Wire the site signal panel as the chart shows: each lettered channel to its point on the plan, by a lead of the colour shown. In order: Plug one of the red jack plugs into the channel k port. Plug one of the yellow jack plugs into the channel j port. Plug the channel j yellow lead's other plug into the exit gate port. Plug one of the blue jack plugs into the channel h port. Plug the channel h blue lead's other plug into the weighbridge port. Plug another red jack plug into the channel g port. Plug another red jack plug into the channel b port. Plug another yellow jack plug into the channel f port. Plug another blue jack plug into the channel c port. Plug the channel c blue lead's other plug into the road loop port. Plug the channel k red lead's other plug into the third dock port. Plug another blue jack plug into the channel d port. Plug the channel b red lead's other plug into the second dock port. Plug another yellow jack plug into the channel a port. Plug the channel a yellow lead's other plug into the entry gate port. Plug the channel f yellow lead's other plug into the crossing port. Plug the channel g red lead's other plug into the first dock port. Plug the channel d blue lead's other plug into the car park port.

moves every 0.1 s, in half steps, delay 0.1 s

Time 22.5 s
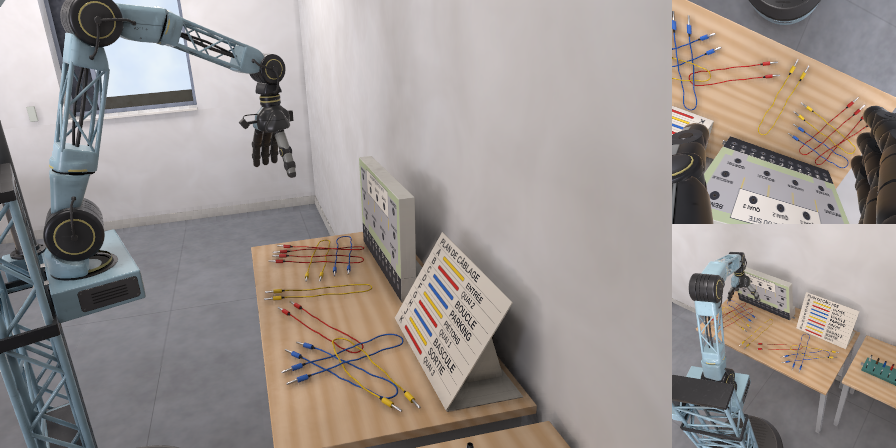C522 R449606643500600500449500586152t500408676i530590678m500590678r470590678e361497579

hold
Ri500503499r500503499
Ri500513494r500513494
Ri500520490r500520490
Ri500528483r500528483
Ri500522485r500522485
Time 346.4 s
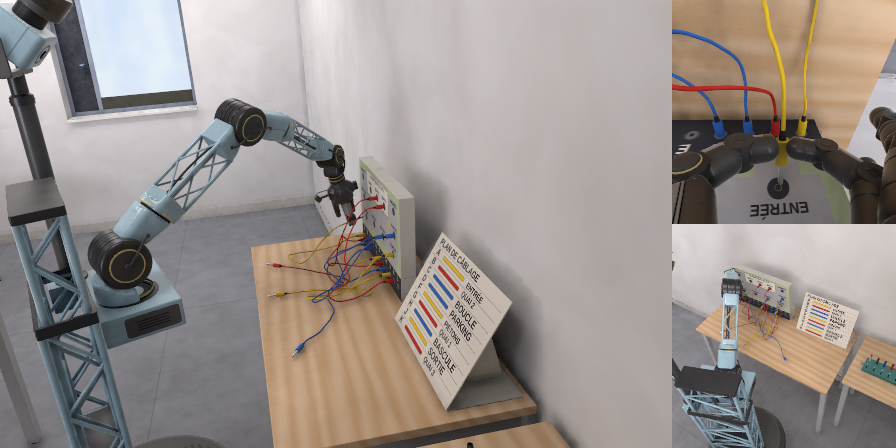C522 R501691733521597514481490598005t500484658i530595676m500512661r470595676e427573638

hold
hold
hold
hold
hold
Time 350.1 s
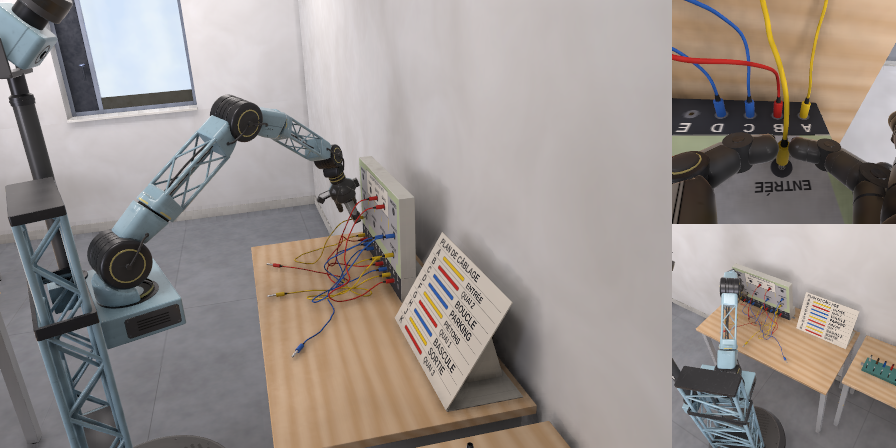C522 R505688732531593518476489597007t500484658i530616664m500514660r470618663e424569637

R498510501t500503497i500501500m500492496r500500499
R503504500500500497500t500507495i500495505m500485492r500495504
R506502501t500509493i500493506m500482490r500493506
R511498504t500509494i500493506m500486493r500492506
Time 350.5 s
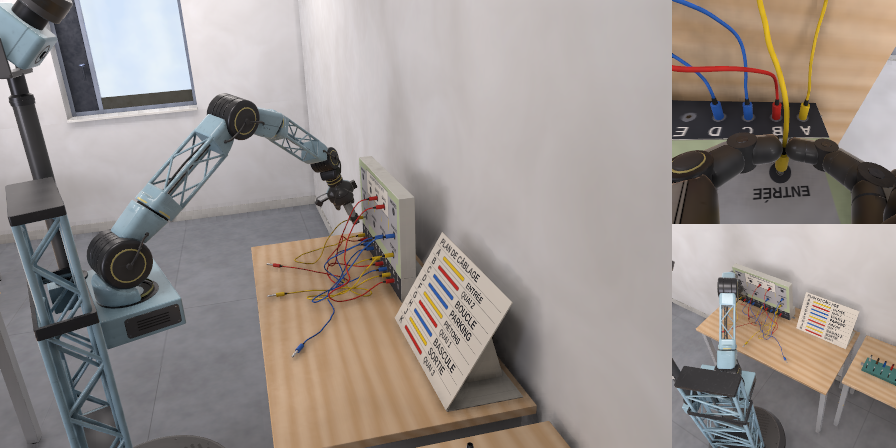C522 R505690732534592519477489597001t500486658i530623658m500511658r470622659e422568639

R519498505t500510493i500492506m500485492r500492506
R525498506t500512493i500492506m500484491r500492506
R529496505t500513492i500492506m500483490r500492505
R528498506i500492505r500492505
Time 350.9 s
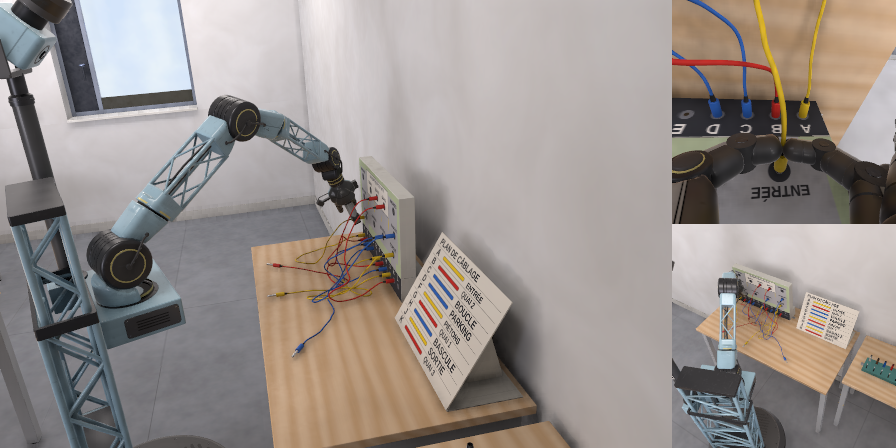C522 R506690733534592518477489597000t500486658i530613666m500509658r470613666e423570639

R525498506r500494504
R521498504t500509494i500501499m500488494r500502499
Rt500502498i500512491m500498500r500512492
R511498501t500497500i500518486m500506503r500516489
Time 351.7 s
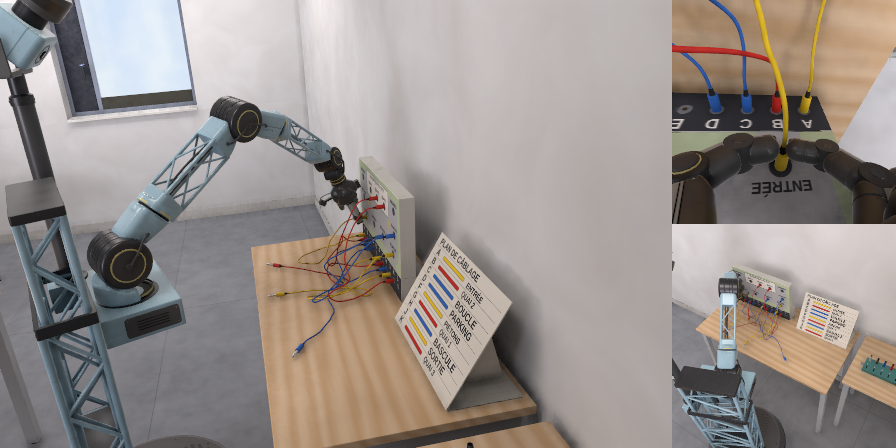C522 R508690733535592519476489597007t500483658i530624658m500514659r470622659e424570639

R498498501m500500499
R497498502m500498499
hold
hold
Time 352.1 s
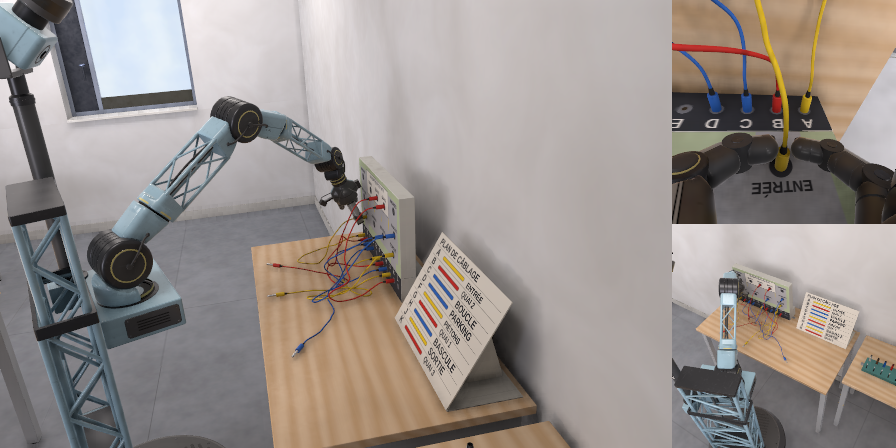C522 R508690733534592519476489597011t500482658i530625657m500517660r470625657e424570639

hold
hold
R500498497t500497500m500503500
R498494497
R489484493500502500500
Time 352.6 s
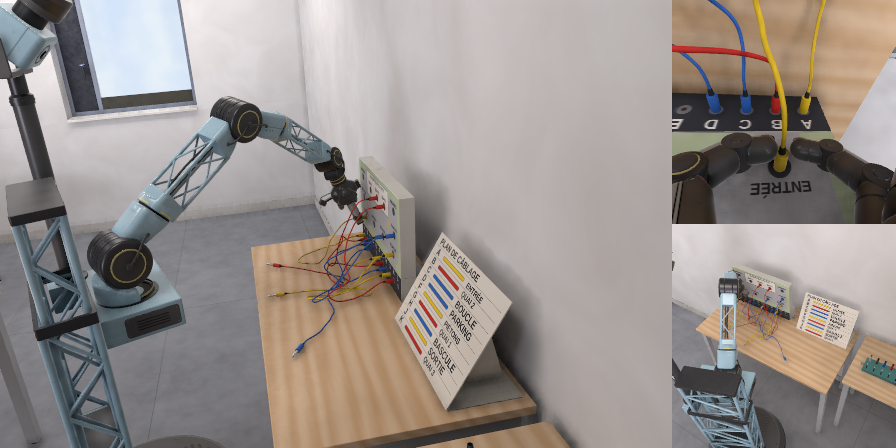C522 R508690733534592519476489597012t500481658i530625657m500517660r470625656e424570639

R479474489500504500500
R464466477498516501500
R449466464500528503500
R436468454499546506500
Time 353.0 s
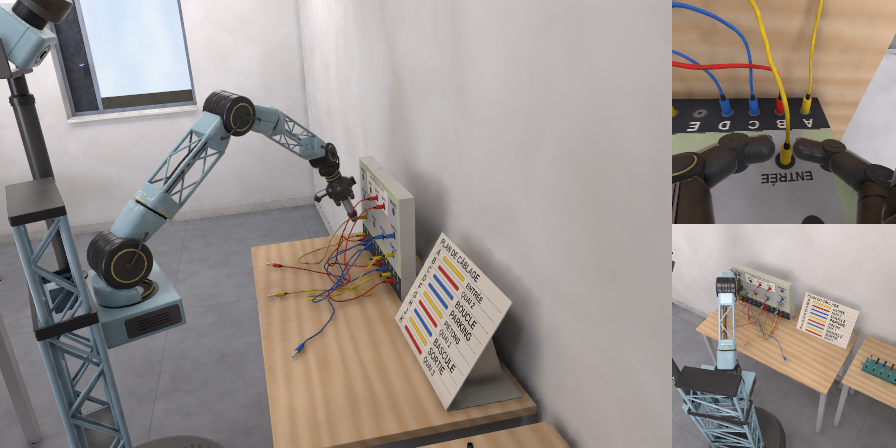C522 R503685730535592516484489598016t500479658i530625657m500519660r470625656e419565638

R426472444501560507500e431450503
R421476438500570510500
R421480432500572510500
R422480429502572509500
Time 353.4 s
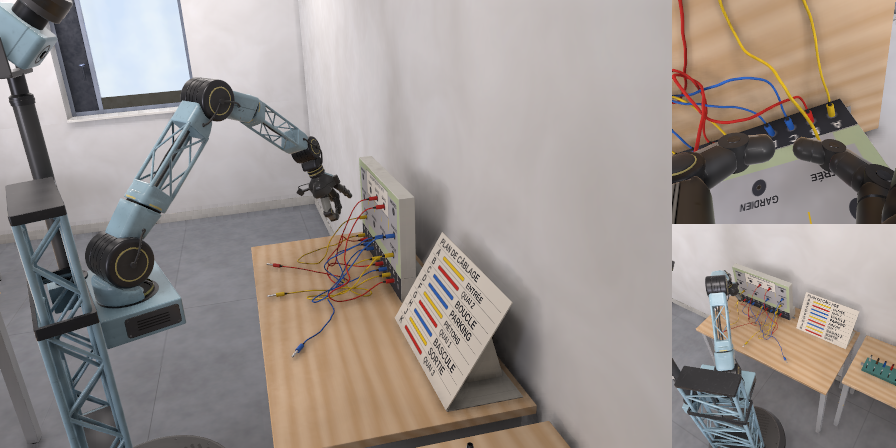C522 R488679719534594503526487596016t500479658i530625657m500519660r470625656e406555638

R420482428502572509500
R420480428503574508500
R420480431503574508500
R418484432505576506500
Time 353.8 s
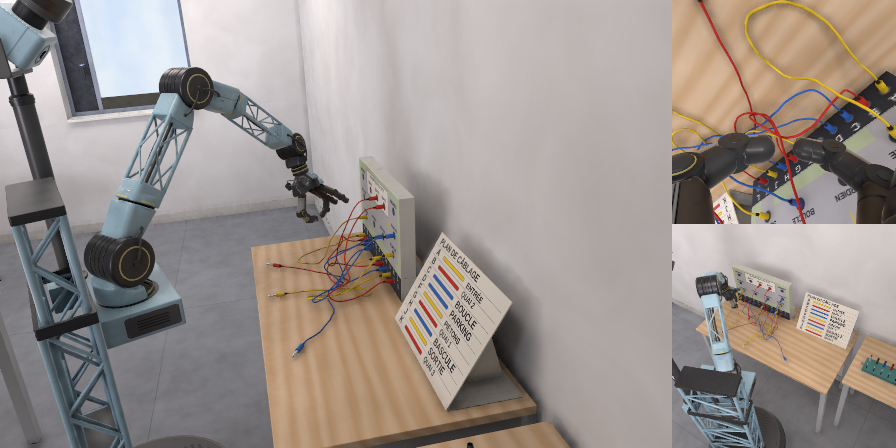C522 R471675704528596491570486570016t500479658i530625657m500519660r470625656e393546636

R417490430508578507500
R425498427508580504500
R432506426508580504500
R442518426508582504500
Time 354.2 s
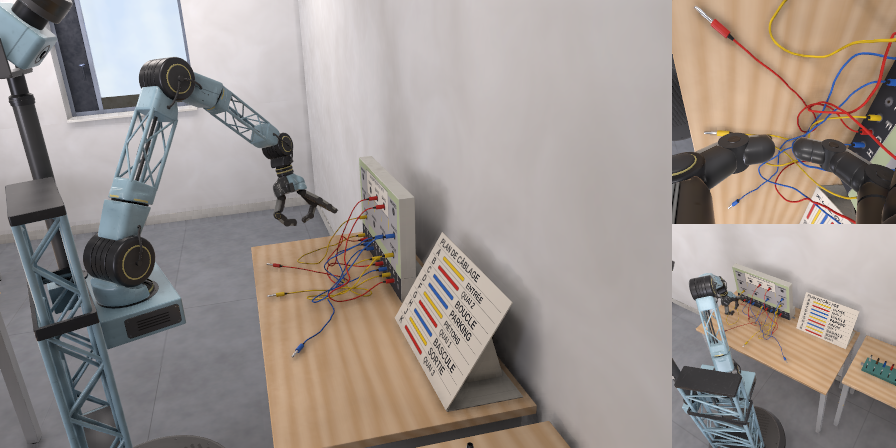C522 R455674690518597485596485522016t500479658i530625657m500519660r470625656e382539631

R452526426508584501500
R466534425507584499500
R474540429508584497500
R484546431508584497500
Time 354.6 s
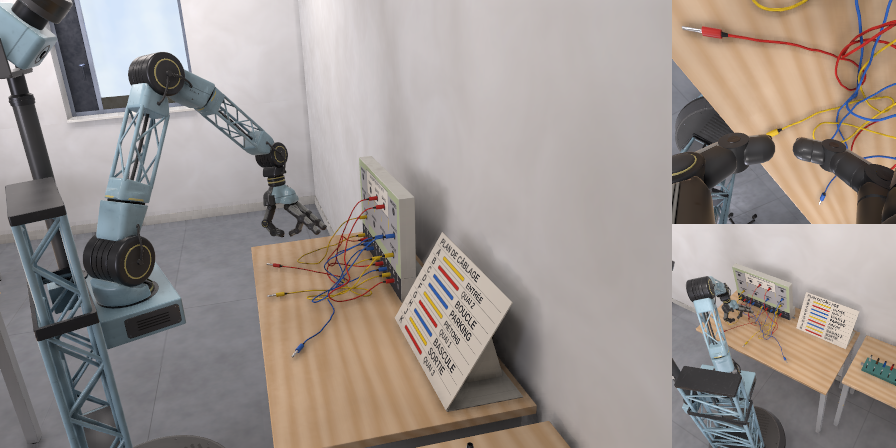C522 R445680675509598483592485463016t500479658i530625657m500519660r470625656e377535627

R485550433506582495500
R487552431505582493500
R487554431504582492500
R489556437503574490500
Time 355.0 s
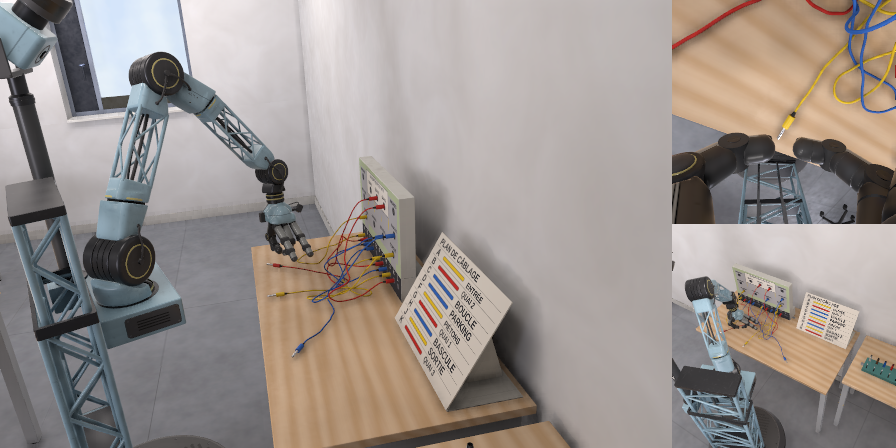C522 R442690661503599484554485417016t500479658i530625657m500519660r470625656e376535628

R492560448501564492500
R496562462501546494500
R501560476499530496500
R503546488500514497500
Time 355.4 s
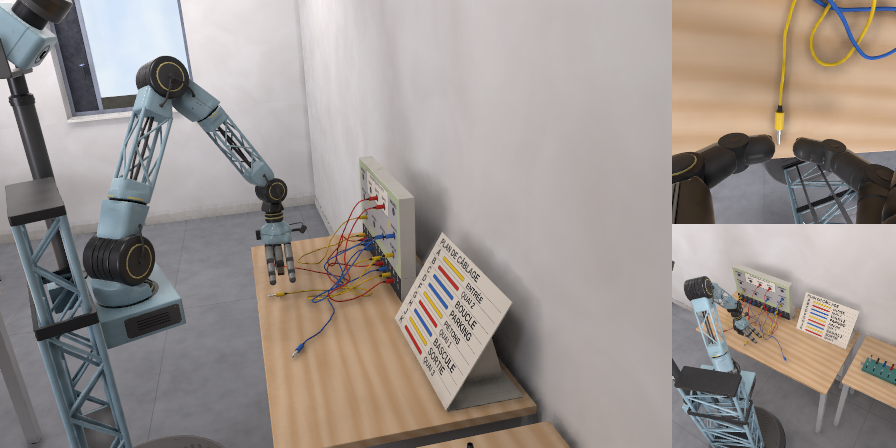C522 R441703651502599485516484402016t500479658i530625657m500519660r470625656e378539634

R500530497
R499514498
hold
R500500500
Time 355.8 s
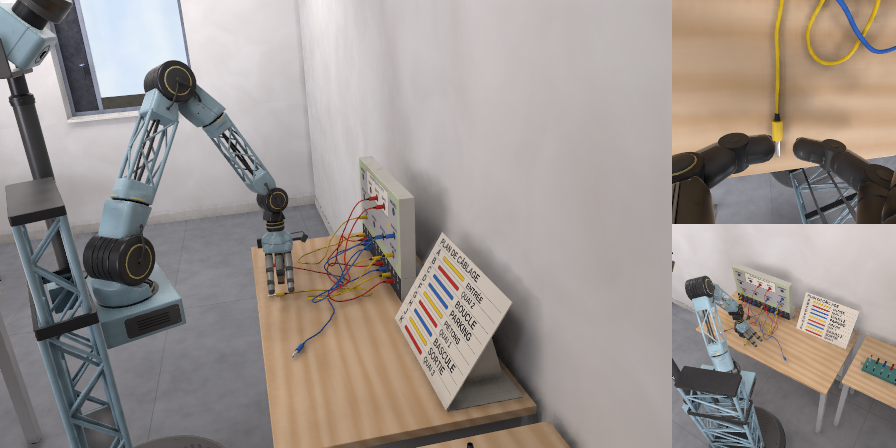C522 R441708650502599484511484402016t500479658i530625657m500519660r470625656e381543638

hold
hold
R500500500
hold
R502500499
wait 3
R500516500500498500500
R500532500500496500500
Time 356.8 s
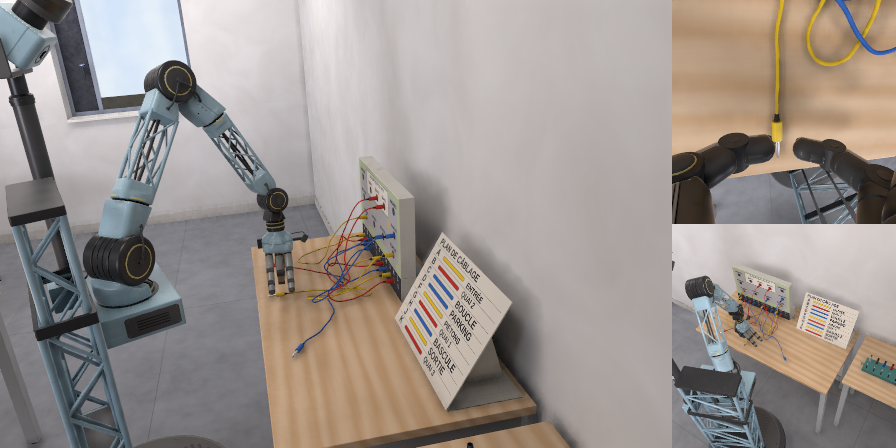C522 R441708650502599485512484402016t500479658i530625657m500519660r470625656e381543638

R498548501500494500500
R497550502500494500500
R496542501500496500500
R498530501t500503500m500498500
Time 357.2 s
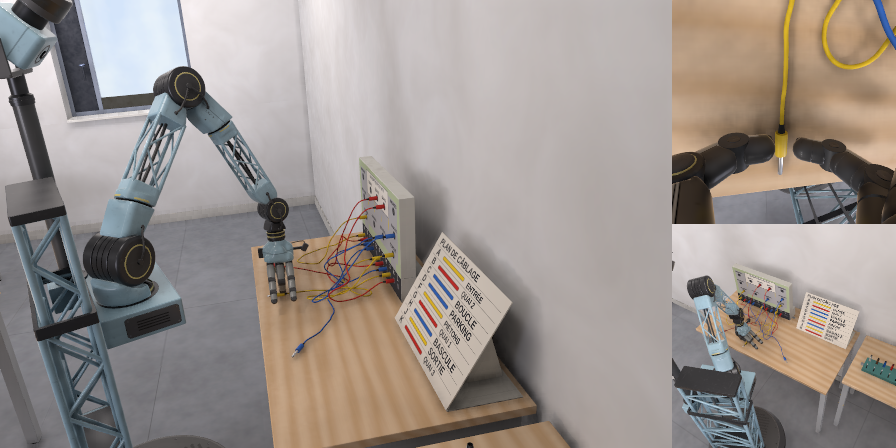C522 R441718651502599484516484403016t500479658i530625657m500519660r470625656e385547643

R499516498t500506500m500495500
hold
Rm500495500
Rt500499500m500499499
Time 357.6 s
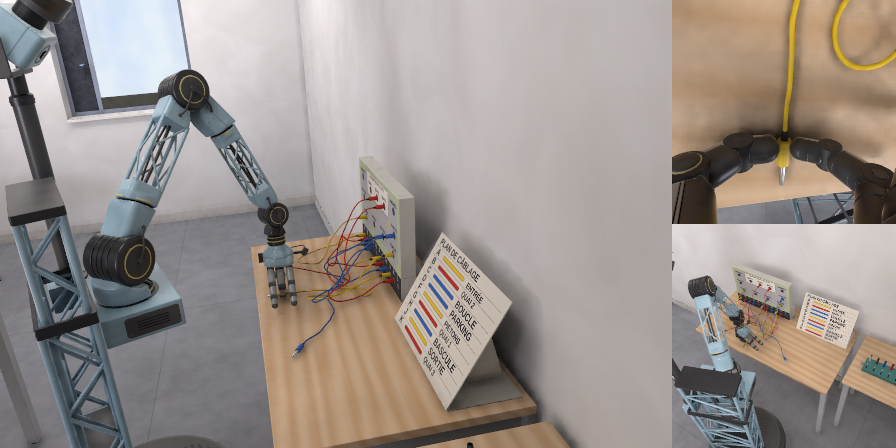C522 R440721651503599484516484403008t500484658i530625657m500515660r470625656e387550645

R499502498t500501499i500498501m500495497r500497503
Ri500497503
R499494498t500503499i500497503m500495498r500495504
R500486500t500502499i500494505r500494505
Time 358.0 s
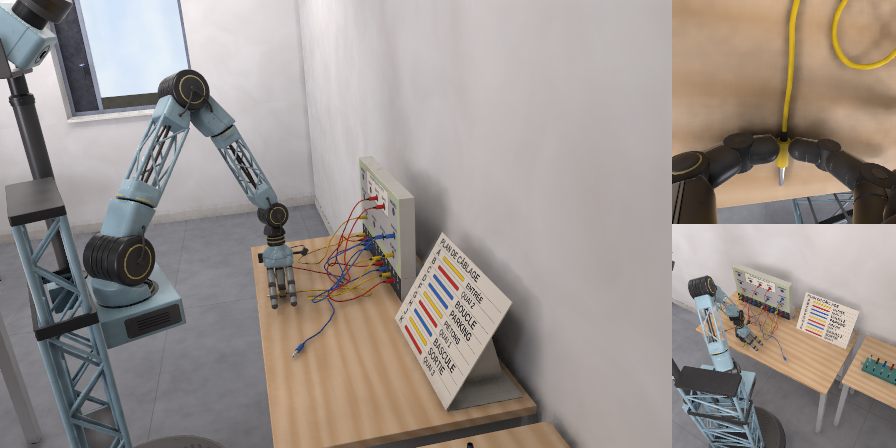C522 R440721650503599484516484403007t500484657i530623659m500514660r470623659e388550645

R500470500i500497502r500495504
R502460499t500503498i500499501m500495498r500496503
R502452499t500504498i500503498m500494498r500496503
R500456503i500503498m500494497r500496503
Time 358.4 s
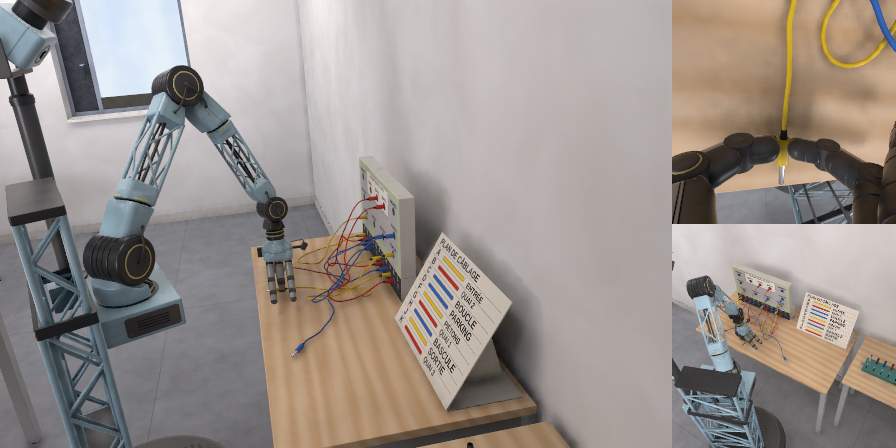C522 R440714650503599485516484403006t500484657i530616664m500513660r470617663e385547642

R501472504t500505498m500493497r500496503
Rt500506497i500499501m500492496r500497503
Ri500499501m500491496r500497502
Rt500507497i500499501m500490495r500496502
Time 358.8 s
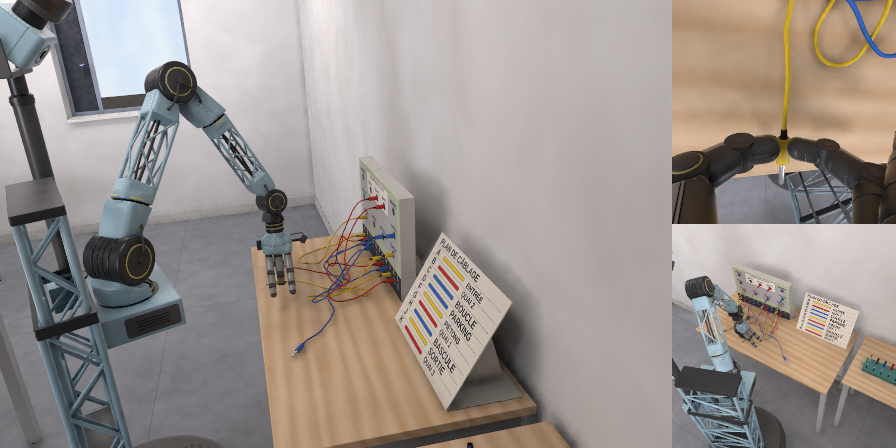C522 R441710651503599485516484403006t500484658i530617664m500513660r470613666e381543639

R498498501500498500500t500507496i500499501m500489494r500499500
R499492508500490500500t500508496i500498501m500488494r500497501
R502480519500478500500t500508495i500498501m500487493r500497502
R506462536500458503500
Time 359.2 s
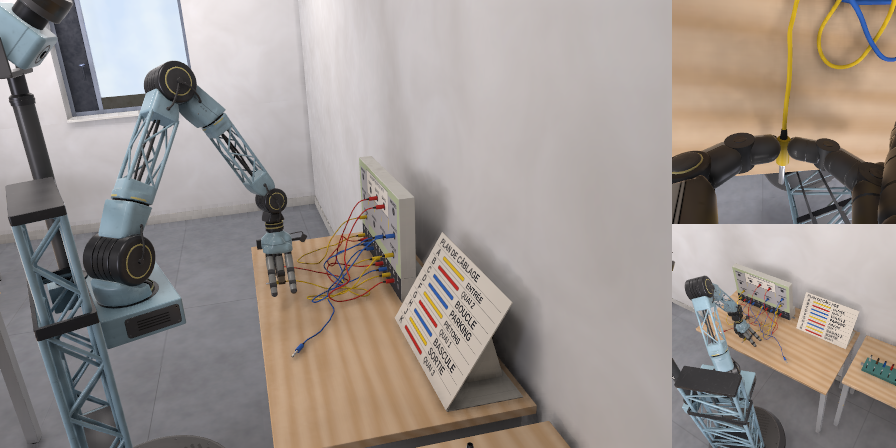C522 R440709652503599485520484403006t500484658i530614666m500513660r470609668e381543639

R508448549499442506500t500509495i500502499m500485492r500497502
R507436561499428506500t500510494i500503498r500497502
R503430566497420505500m500484491r500496502
R506424572497416505500
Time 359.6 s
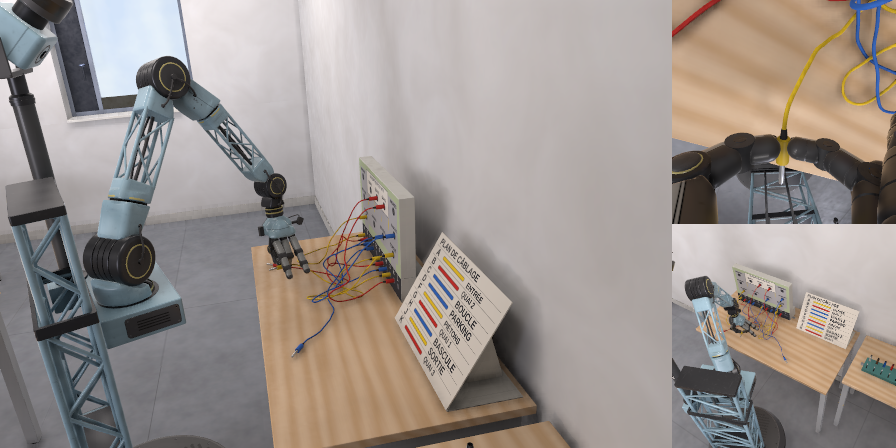C522 R442697662507599486560485421006t500484658i530612667m500513661r470605671e378539633

R508424575497416505500t500511493i500499501m500483490r500496502
R512432577497418505500
R515440577495418504500t500512493i500498501m500481489r500497502
R526450579494416502500t500513492i500499501m500481488r500497502
